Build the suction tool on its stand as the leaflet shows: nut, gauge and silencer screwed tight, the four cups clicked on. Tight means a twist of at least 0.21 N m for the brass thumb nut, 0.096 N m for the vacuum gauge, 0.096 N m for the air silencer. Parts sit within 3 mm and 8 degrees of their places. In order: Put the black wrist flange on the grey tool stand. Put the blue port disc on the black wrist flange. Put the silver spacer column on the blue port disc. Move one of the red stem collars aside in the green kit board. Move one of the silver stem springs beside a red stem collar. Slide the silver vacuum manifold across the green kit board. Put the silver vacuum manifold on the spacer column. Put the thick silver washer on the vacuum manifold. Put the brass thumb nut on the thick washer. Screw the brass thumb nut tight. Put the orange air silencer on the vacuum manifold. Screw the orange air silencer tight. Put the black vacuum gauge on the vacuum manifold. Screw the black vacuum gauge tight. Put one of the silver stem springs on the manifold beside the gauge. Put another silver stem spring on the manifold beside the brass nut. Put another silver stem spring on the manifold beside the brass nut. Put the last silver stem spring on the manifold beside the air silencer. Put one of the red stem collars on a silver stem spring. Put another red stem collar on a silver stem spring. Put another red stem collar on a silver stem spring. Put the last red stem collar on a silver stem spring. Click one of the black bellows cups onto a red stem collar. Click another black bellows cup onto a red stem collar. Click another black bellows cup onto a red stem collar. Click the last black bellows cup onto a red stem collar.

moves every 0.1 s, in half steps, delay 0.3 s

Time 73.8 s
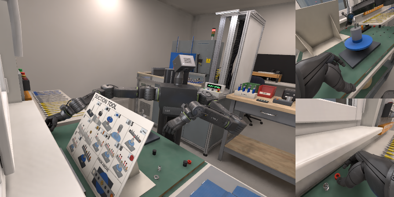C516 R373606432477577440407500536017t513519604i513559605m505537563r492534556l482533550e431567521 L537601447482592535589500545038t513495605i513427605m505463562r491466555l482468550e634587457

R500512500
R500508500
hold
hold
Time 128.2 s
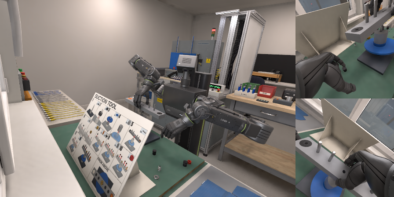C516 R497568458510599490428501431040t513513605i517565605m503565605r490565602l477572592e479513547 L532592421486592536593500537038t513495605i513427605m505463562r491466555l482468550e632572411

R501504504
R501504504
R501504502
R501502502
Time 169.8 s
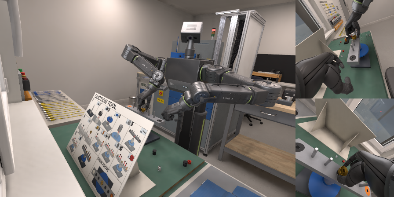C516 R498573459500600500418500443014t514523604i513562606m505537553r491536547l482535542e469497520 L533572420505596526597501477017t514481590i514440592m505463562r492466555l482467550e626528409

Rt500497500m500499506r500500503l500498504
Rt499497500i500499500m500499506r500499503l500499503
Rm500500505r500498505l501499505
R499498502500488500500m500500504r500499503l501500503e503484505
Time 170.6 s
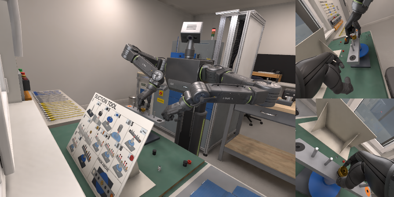C516 R498573459500600500420500441020t513516604i513563605m505536561r491534553l482533548e469497520 L533572420505596526597501477017t514481590i514440592m505463562r492466555l482467550e626528409

R500500506501356498500r500500501
R503498505499362498500e521430522
R500494500497390497500e537424494
R497490495492420498500r500499501
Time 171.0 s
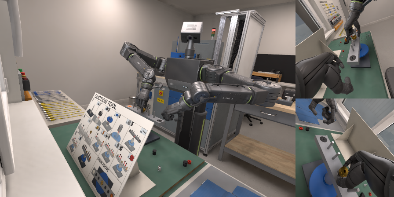C516 R498574459500600502465502406021t513516604i513563605m505536562r491534554l482534549e464493532 L533572420505596526597501477017t514481590i514440592m505463562r492466555l482467550e626528409

R496492493492440498500l500499501
R497496497496448499500e449592534
R497498503499448498500e441622542
R496500507500436500500
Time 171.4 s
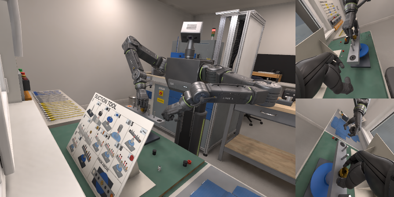C516 R499573459500600502535502406021t513516604i513563606m505536562r491534555l482534549e467484534 L533572420505596526597501477017t514481590i514440592m505463562r492466555l482467550e626528409

R498500506500408500500l501500500
R503500505500380500500
R503498503499362498500e511592439
R504498501499354496500e531558409
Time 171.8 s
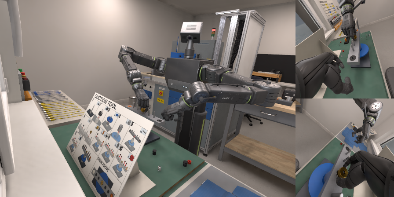C516 R498573458499600501563501422021t513516604i513563606m505536562r491533556l482533550e460499539 L532572420505596526597501477017t514481590i514440592m505463562r492466555l482467550e626528409

R504498501499352496500e552506388
R504496501501374498500e557474391
R502496501500418500500
hold
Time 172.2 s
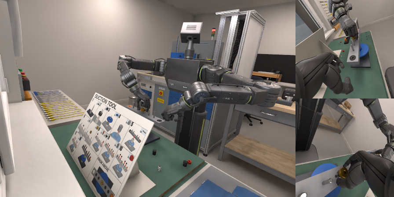C516 R498574458499600501597501476021t513516604i513563606m505536562r491533556l482533550e460515532 L533572420505596526597501477017t514481590i514440592m505463562r492466555l482467550e626528409

hold
R499500504499496502500
hold
hold
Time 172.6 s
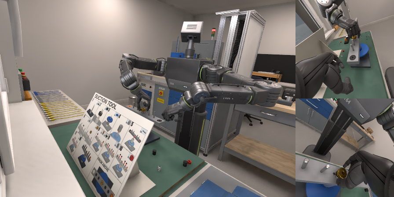C516 R499573458500600500595499532021t513516604i513563606m505536562r491533556l482533550e467512519 L533572420505596526597501477017t514481590i514440592m505463562r492466555l482467550e626528409

hold
hold
R497498503t500504501i500495500e504494495
R496496501t500510501e507488491
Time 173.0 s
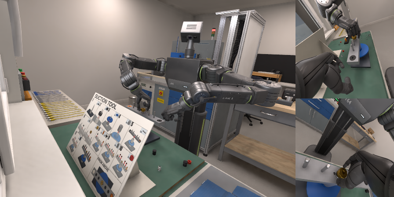C516 R499573458500600500594500533021t513516604i513563605m505536562r491533556l482533550e467511519 L533572420505596526597501477017t514481590i514440592m505463562r492466555l482467550e626528409

Rt500507500i500494500
R499496502500506500500t500500499i500494500
R501498504500542500500t500504499i500497500
R499498504500582500500t501510498i501493498r500500499l500500499e468486557
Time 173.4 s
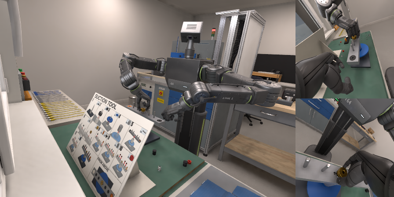C516 R498573458500600500594500533015t513520605i513559606m505536562r491533556l482533550e467510518 L533572420505596526597501477017t514481590i514440592m505463562r492466555l482467550e626528409

R499498504500612500500t501516497i501489497m500500498r500500497l500500498
R499498504500626500500t503517496i502487496m500500497e467458582
R501498504498630499500l501500498e474454580
R501498504498632499500m500500497r500500498l501501498
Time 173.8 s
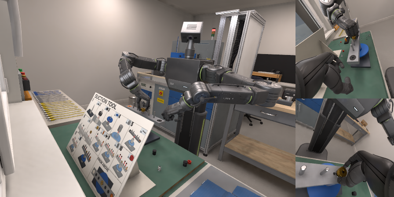C516 R498573458499600501600501507013t511521605i513557606m505536562r491533555l482533550e465509522 L533572420505596526597501477017t514481590i514440592m505463562r492466555l482467550e626528409

R503498503496632499500m500500497r500500498e526384528
R508498502497630497500t505515496r500500498l500500498
R503496503497606497500m500500497r500500498l500500498
R501494504497566497500
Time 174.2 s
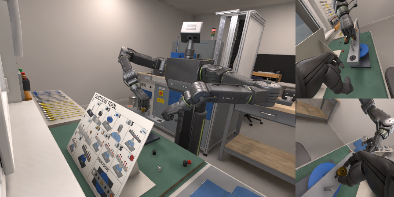C516 R498573458498600502585502447011t511523605i514557605m505536559r491533553l483533547e461501534 L533572420505596526597501477017t514481590i514440592m505463562r492466555l482467550e626528410

Rt506516496i500489497m500500498r500500498l500500498
R499496504
Rm500501498r500501498l500501499
hold
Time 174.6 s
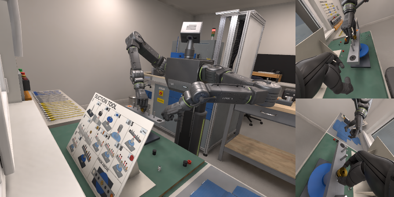C516 R498573458501600501538500408012t510521605i514555605m505536555r492533550l482533545e474476529 L532572420505596526597501477017t514481590i514440592m505463562r492466555l482467550e626528409

Rt503512497i501492498l500501499
Rt503508498i501495499m500501500r500501499
Rm500500501r500502500l500500501
Rt502507499i501496499r500501500l500500501
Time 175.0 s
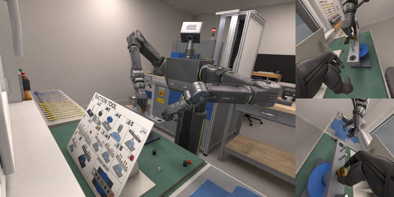C516 R498573458501600500534500406012t513522605i512556605m505537553r492534548l482534544e477474528 L532572420505596526597501477017t514481590i514440592m505463562r492466555l482467550e626528409

Rt500503500i500498500r500500501
Rt499500500i499500500m500500499r500499500l500500499
Rt500499500i500501500r500499500
Rt500498500i500502500
Rt500498500i500503500
Rt500495500i500505500m500500502r500500501l500500501
Rt500496499m500500505r500500502l501498502
Rt500498499r500499505l501499504
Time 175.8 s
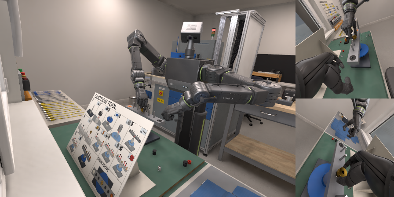C516 R498573458501600500534500406016t512519605i512559606m505537553r492534548l481534543e477474528 L533572420505596526597501477017t514481590i514440592m505463562r492466555l482467550e626528409

Rm500500505
Rm500500505r500500502l500500502
Ri500499500r500500502l500500501
R503500503500494500500m500500503l500500501
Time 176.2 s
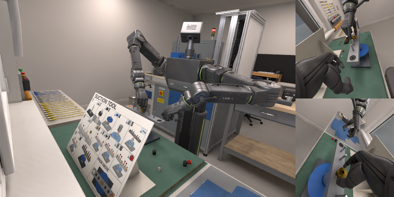C516 R498573458501600500534500406022t512516604i512563606m505537557r492534551l482533546e477474528 L533572420505596526597501477017t514481590i514440592m505463562r492466555l482467550e626528409

R508500502500460500500l500500501
R503500503502420501500r500500502l500500501e376674572
R493498504500388500500l500500501
R481496507498372499500l500500501e435680517
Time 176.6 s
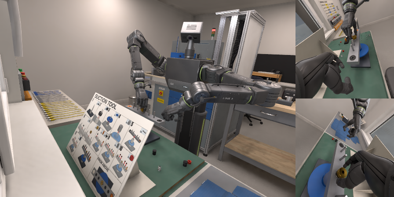C516 R498573458501600500536500407021t512516604i512563606m505537562r492533554l482533548e477474528 L533572420505596526597501477017t514481590i514440592m505463562r492466555l482467550e626528409

R488498507499364498500l500500502e482632468
R499498504499362496500e514582433
R506498502499360496500
R506498502501366496500e552516396
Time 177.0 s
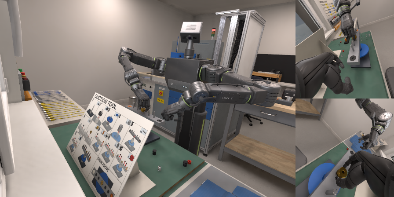C516 R498573458499600502582502443022t512515604i512562606m505537562r492533556l482533549e460501536 L532572420505596526597501477017t514481590i514440592m505463562r492466555l482467550e626528409

R504496501501400498500e548492416
R501496502501442498500
hold
hold
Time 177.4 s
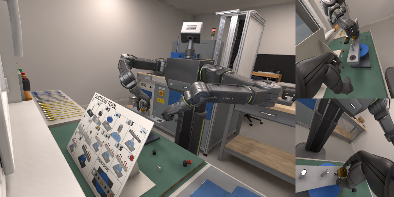C516 R498573458499600500600501508021t512516604i512562606m505537562r492533556l482533550e463512525 L533572420505596526597501477017t514481590i514440592m505463562r492466555l482467550e626528409

hold
hold
hold
hold
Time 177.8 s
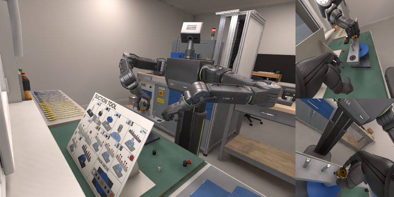C516 R498573458500600501595499532021t512516604i512562606m505537562r492533556l482533550e467510519 L533572420505596526597501477017t514481590i514440592m505463562r492466555l482467550e626528409

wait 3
Rt500505500i500493499
R501500502t500510500
Ri500494500
Rt500501500i500501500
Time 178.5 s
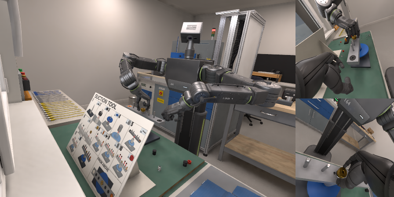C516 R498573458500600501595500532021t512516604i512562606m505537562r492533556l482533550e467510518 L533572420505596526597501477017t514481590i514440592m505463562r492466555l482467550e626528409

Rt501503499i501495499r500500499l501500499
Rt501508497i502490497m500500498r500500498l501500498
Rt501513496i502486496m500500497r500500497
Rl500500498
Rm500500497r500500497l500500498
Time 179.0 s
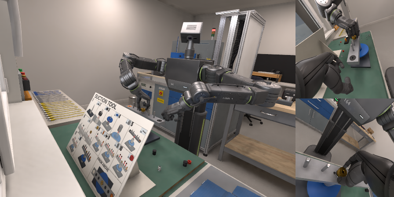C516 R498573458500600501595500532014t513521604i513557605m506537562r492533555l482533549e467510518 L533572420505596526597501477017t514481590i514440592m505463562r492466555l482467550e626528409

hold
R501498502499520502500t502512497m500500497r500500498l501500498
R501498502499564502500r500500498e475486545
R499498504499606502500
R499498504498632499500m500500498r500500498l500500498e461458589
R496498505498642499500
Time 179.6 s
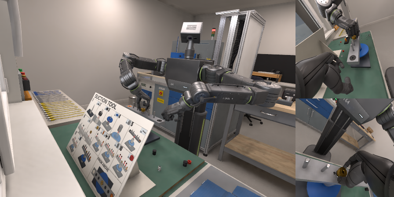C516 R498573458500600501596500528013t512521604i513556605m506537557r492533551l483533546e467510519 L533572420505596526597501477017t514481590i514440592m505463562r492466555l482467550e626528409

R499498504499646498500e486426573
R501498502499642498500m500500498r499501499l500501499
R504498501497632497500
R501496502497606497500
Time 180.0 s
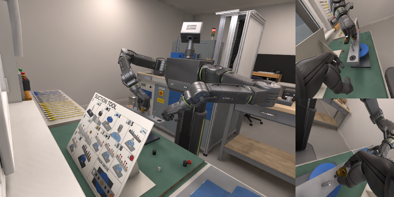C516 R498573458498600501594502467013t512522604i513556605m506537555r492533549l483533544e462504531 L533572420505596526597501477017t514481590i514440592m505463562r492466555l482467550e626528410

R499496504497568497500
Rt503514497i501490498m500501499r500501499l500501499
hold
R498498506499502502500
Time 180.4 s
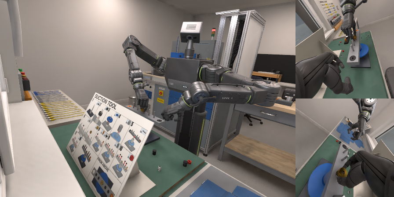C516 R498573458501600501542501409013t511521604i513555604m506537553r491534548l482534543e469482532 L532572420505596526597501477017t514481590i514440592m505463562r492466555l482467550e626528409

hold
R501498502t502512497i502488496r500501500
hold
hold
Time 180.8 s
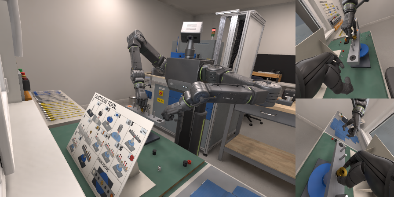C516 R498573458501600500533500406013t513522604i512556605m506538552r492535547l482535543e477474528 L533572420505596526597501477017t514481590i514440592m505463562r492466555l482467550e626528409

Rt501510498i501490498
Rt500504499i500496499
Rt500499500i500501500
Rt500499500i500501500
Rt500499500i500502500
Rt500498500i500502500
Rt500497500i500503500
hold
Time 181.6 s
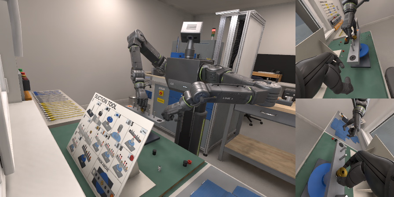C516 R498573458500600501534500406015t513520604i512558605m506538552r492536547l482535543e477474528 L533572420505596526597501477017t514481590i514440592m505463562r492466555l482467550e626528409

Ri500502500m500499504r500500502l500499501
Ri500502500m500499505r500499503l500498505
Rr500498504l500499503
Rm500500505r500499505l500499502
R501500502500496500500m500500505l501499502
R506500502500466500500l501499503
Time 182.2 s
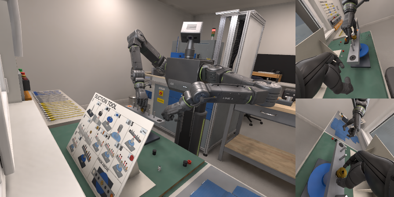C516 R498573458500600501534500406020t513517604i512562605m506537556r492535550l482533545e477474528 L533572420505596526597501477017t514481590i514440592m505463562r492466555l482467550e626528409

R503500503500430500500r500500502e375668576
R493498504500398500500m500500501e379706570
R484498506498378499500l500500501e429682524
R490498506499366498500r500500501e476640475
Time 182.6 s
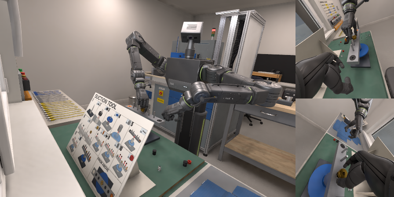C516 R499573457500600501542501409021t513516604i512563605m506537561r492534554l482532548e475476529 L533572420505596526597501477017t514481590i514440592m505463562r492466555l482467550e626528409

R501496502499362496500e509592438
R506496502499360496500
R505498504501362496500e550522395
R503498503501388496500e552492409
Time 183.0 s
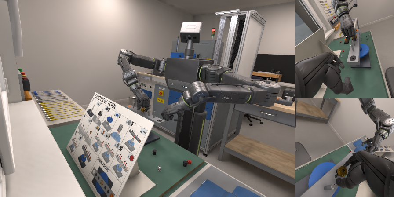C516 R497573458498600501589502455021t513516604i512563605m506537562r492534555l482532549e460505536 L532572420505596526597501477017t514481590i514440592m505463562r492466555l482467550e626528409

R501496502501430498500
hold
hold
hold
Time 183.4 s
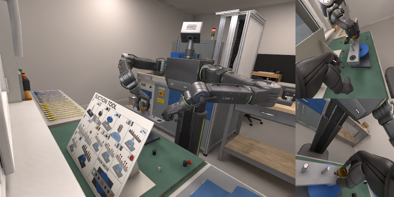C516 R498573458500600501597500525021t513516604i512563605m506537562r492534556l482532549e465511522 L533572420505596526597501477017t514481590i514440592m505463562r492466555l482467550e626528409

hold
R501502502t500503500i501497500
Rt500509500i501491500
R501504504t500502500i500498500
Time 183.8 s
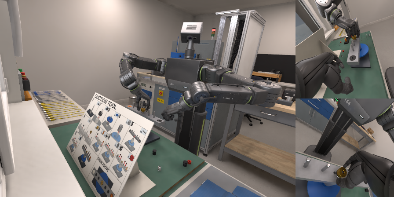C516 R498573458500600501595500532021t513516604i512563605m506537562r492534556l482532549e467510518 L533572420505596526597501477017t514481590i514440592m505463562r492466555l482467550e626528409

R501502504500506500500t500507499i500493499m500500499r500500499l500501499
R501500504500538500500t501511497i501489497m500500497r500500497l500500498
R499500504500578500500t501513497i502487497l501500498e469488554
R499498504500608500500t501514497m500500497l501500498
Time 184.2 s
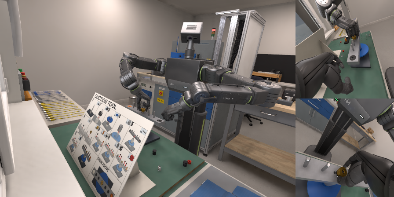C516 R498573458500600501595500532015t513520605i513559605m506537562r492534556l482532549e468510518 L533572420505596526597501477017t514481590i514440592m505463562r492466555l482467550e626528409

R499498504498620499500m500500497r500500498l501501498e468456580
R499498504498624499500i501488497r500500498e474452578
R501498502498626499500t504512497m500500497r500500498l500500498
R504498501498626499500
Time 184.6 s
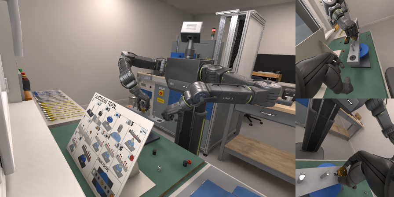C516 R498573458499600501600501500012t512522604i513557605m506537559r492534553l483533547e464508525 L533572420505596526597501477017t514481590i514440592m505463562r492466555l482467550e626528409

R504498501499618498500m500500498r500500498l500500498
R501496502497586497500m500500498r500500498
hold
Rt502514496m500501498r500501498l500501499
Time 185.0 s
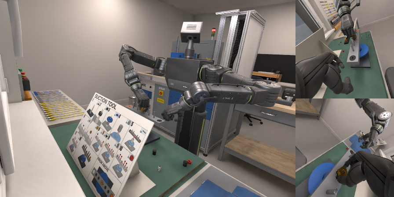C516 R498573458499600502570502429012t513522604i513556605m506537555r492534551l482533545e461497535 L533572420505596526597501477017t514481590i514440592m505463562r492466555l482467550e626528409

hold
hold
hold
Rt502507499i501494499
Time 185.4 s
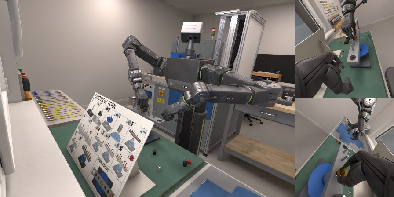C516 R498573458501600500547500412012t512522604i513556605m506538553r492534548l482534543e468483533 L533572420505596526597501477017t514481590i514440592m505463562r492466555l482467550e626528409

Rt500499500i500499500
Ri500501500
Rt500499500i500502500
Rt500498500i500502500
Rt500498500i500503500
Rt500496500i500503500
Ri500503500m500499503r500500502l500499502
R501500504t501498500m500500505r500499505l500499504
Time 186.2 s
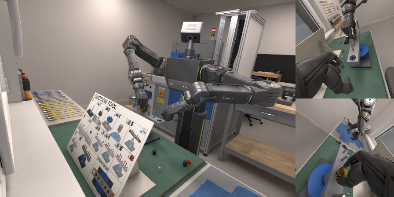C516 R498573458501600500547500412017t512519605i513559605m506538553r492535548l482534543e469482533 L533572420505596526597501477017t514481590i514440592m505463562r492466555l482467550e626528409

Rm500500505l500499504
Rm500500505r500500502
Rm499500504r500500502
R503500503500480500500m499499504l500500501
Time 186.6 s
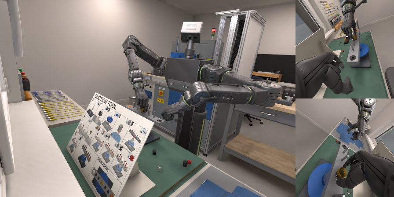C516 R498573458501600500547500412021t512516605i513562606m506537556r492534551l482533546e469482533 L533572420505596526597501477017t514481590i514440592m505463562r492466555l482467550e626528409

R502500501500442500500l500500501e442608530
R499498502500406500500r500500502l500500501
R495498505500384500500l500500501e457642498
R496498505501376498500l500500501
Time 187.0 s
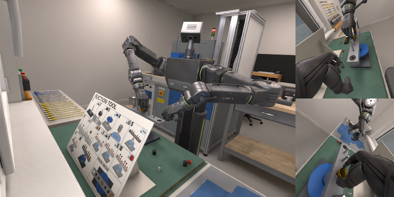C516 R498573458500600501551500414021t513516605i513562606m505537561r492534553l482533548e468483533 L533572420505596526597501477017t514481590i514440592m505463562r492466555l482467550e626528409

R501498504499374498500l500500502e511578437
R503498503501374498500
R503498503501374498500e545528405
R503498503501396498500e546506415
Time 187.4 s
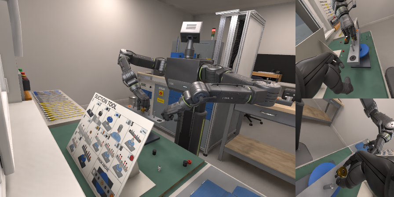C516 R498573458499600501592501461021t513516605i513562606m505536562r492534555l482533549e460505534 L532572420505596526597501477017t514481590i514440592m505463562r492466555l482467550e626528409

R502498501501434498500
hold
hold
R501498504
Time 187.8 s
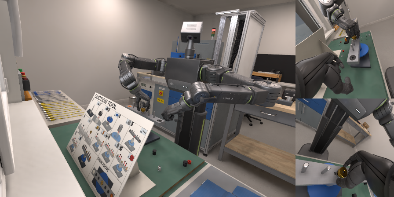C516 R498573458500600500597500525021t513516605i513562606m505536562r492534555l482533550e465511522 L533572420505596526597501477017t514481590i514440592m505463562r492466555l482467550e626528410

hold
Rt500503500i499497500
Rt500505500i499495500
Rt500505500i500494500
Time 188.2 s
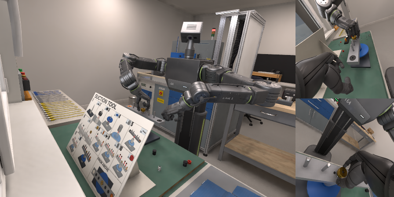C516 R498573458500600501595500533021t513516605i513562606m505536562r492534555l482533550e467511518 L533572420505596526597501477017t514481590i514440592m505463562r492466555l482467550e626528409

Rt500505500i500494500
Rt500501500
Rt500505499i500494499l501500499
Rt501510498i502489497m500500498r500500498l501500498
Rt501514496i502486495m501500497
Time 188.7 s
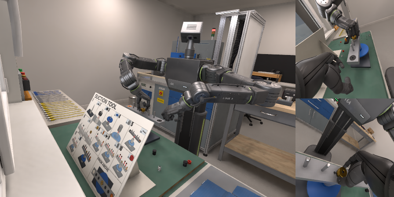C516 R498573458500600501595500533015t513520605i513558606m505536562r492534555l482533550e467511518 L533572420505596526597501477017t514481590i514440592m505463562r492466555l482467550e626528409

Rr500500497l501500498
Rt501515496i502485496m500500497l500500498
R499498504500506500500r499500498
R499498504499538502500m500500497r499500498l500500498e485492525
R499498504499576502500r500500498e471482552
R499498504499608502500
